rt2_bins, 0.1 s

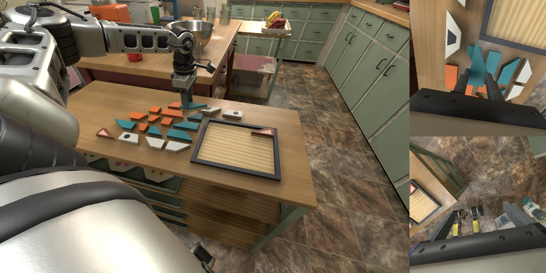R 479 -237 314, 0 0 -100, 0 -100 0, 110. L 460 420 88, 0 -1 -100, -91 -41 0, 36. Base. Head 39 46. Camera 103 51 437, 54 44 -72, 63 -78 0

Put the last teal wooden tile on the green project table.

0 128 128 128 128 128 128 0 121 146 126 128 128 128 192 128 128 128 128 128
